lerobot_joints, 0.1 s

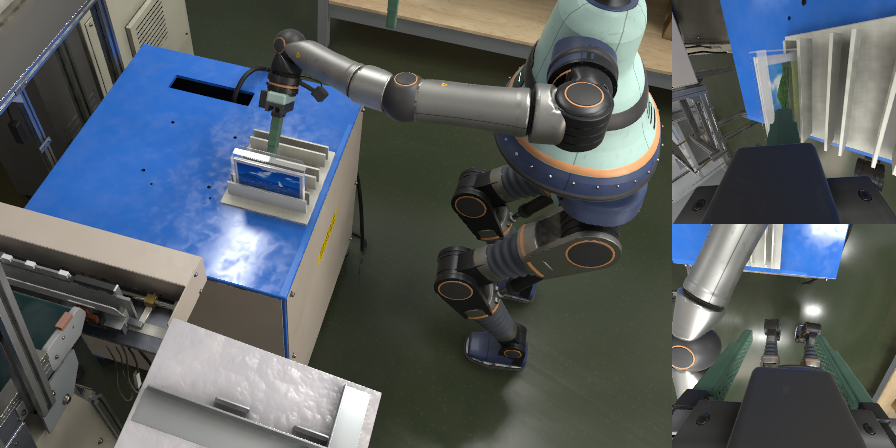R joints 118 -11 -74 52 -73 114 -109, 403 81 413, 0 0 -100, 0 -100 0, 80. L joints 83 5 -95 34 59 -99 28, 600 257 118, 0 59 -81, 0 -81 -59, 0. Torso joints 257. Camera 242 1138 1172, 14 -58 -81, -96 -28 4
{"right_j1.pos": 117.7, "right_j2.pos": -11.0, "right_j3.pos": -74.0, "right_j4.pos": 52.4, "right_j5.pos": -73.2, "right_j6.pos": 113.9, "right_j7.pos": -109.0, "right_grip.pos": 100, "left_j1.pos": 83.0, "left_j2.pos": 5.4, "left_j3.pos": -94.7, "left_j4.pos": 33.7, "left_j5.pos": 59.0, "left_j6.pos": -98.8, "left_j7.pos": 28.4, "left_grip.pos": 0, "t1.pos": 256.6}

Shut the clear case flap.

{"right_j1.pos": 117.7, "right_j2.pos": -11.0, "right_j3.pos": -74.0, "right_j4.pos": 52.4, "right_j5.pos": -73.2, "right_j6.pos": 113.9, "right_j7.pos": -109.0, "right_grip.pos": 100, "left_j1.pos": 83.6, "left_j2.pos": 6.2, "left_j3.pos": -94.2, "left_j4.pos": 34.9, "left_j5.pos": 59.2, "left_j6.pos": -99.2, "left_j7.pos": 28.5, "left_grip.pos": 0, "t1.pos": 256.6}
